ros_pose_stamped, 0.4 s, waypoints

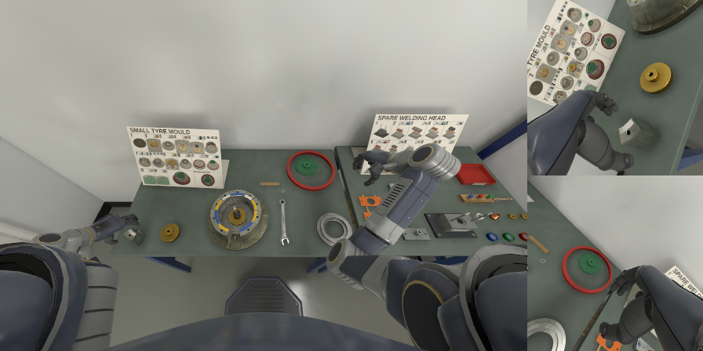R 470 -342 299, 0 0 -100, 99 17 0, 54, tips 15 12 124, 24 81 126, 6 81 126, -10 40 66, -21 39 60. L 330 547 99, 11 17 -98, -84 55 0, 74, tips 15 -2 124, 24 -91 126, 7 -92 126, -10 -40 67, -21 -39 60. Base. Head 0 56. Camera 104 2 831, 56 0 -83, 0 -100 0
right_pose: {position: {x: 0.4702, y: -0.3420, z: 0.2992}, orientation: {x: 0.644, y: 0.765, z: -0.001, w: 0.001}}
right_gripper: {position: 0.0541}
right_thumb: {thumb_x: 0.0150, thumb_y: 0.0122, thumb_z: 0.1242}
right_index: {index_x: 0.0237, index_y: 0.0813, index_z: 0.1255}
right_middle: {middle_x: 0.0062, middle_y: 0.0813, middle_z: 0.1256}
right_ring: {ring_x: -0.0102, ring_y: 0.0399, ring_z: 0.0661}
right_little: {little_x: -0.0211, little_y: 0.0388, little_z: 0.0597}
left_pose: {position: {x: 0.3299, y: 0.5471, z: 0.0987}, orientation: {x: -0.474, y: 0.875, z: 0.050, w: 0.091}}
left_gripper: {position: 0.0743}
left_thumb: {thumb_x: 0.0152, thumb_y: -0.0023, thumb_z: 0.1244}
left_index: {index_x: 0.0240, index_y: -0.0914, index_z: 0.1256}
left_middle: {middle_x: 0.0067, middle_y: -0.0916, middle_z: 0.1256}
left_ring: {ring_x: -0.0097, ring_y: -0.0400, ring_z: 0.0666}
left_little: {little_x: -0.0214, little_y: -0.0392, little_z: 0.0597}
base: {forward: 0.0000, left: 0.0000, turn_left: 0.000}
head: {pan: 0.002, tilt: 0.972}

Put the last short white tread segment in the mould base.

right_pose: {position: {x: 0.4700, y: -0.3421, z: 0.2993}, orientation: {x: 0.644, y: 0.765, z: 0.000, w: 0.001}}
right_gripper: {position: 0.0545}
right_thumb: {thumb_x: 0.0146, thumb_y: 0.0113, thumb_z: 0.1246}
right_index: {index_x: 0.0237, index_y: 0.0815, index_z: 0.1255}
right_middle: {middle_x: 0.0062, middle_y: 0.0816, middle_z: 0.1256}
right_ring: {ring_x: -0.0103, ring_y: 0.0400, ring_z: 0.0655}
right_little: {little_x: -0.0207, little_y: 0.0388, little_z: 0.0598}
left_pose: {position: {x: 0.3297, y: 0.5462, z: 0.0817}, orientation: {x: -0.474, y: 0.874, z: 0.050, w: 0.091}}
left_gripper: {position: 0.0531}
left_thumb: {thumb_x: 0.0152, thumb_y: -0.0143, thumb_z: 0.1244}
left_index: {index_x: 0.0240, index_y: -0.0804, index_z: 0.1256}
left_middle: {middle_x: 0.0067, middle_y: -0.0796, middle_z: 0.1256}
left_ring: {ring_x: -0.0097, ring_y: -0.0401, ring_z: 0.0671}
left_little: {little_x: -0.0209, little_y: -0.0390, little_z: 0.0592}
base: {forward: 0.0000, left: 0.0001, turn_left: 0.000}
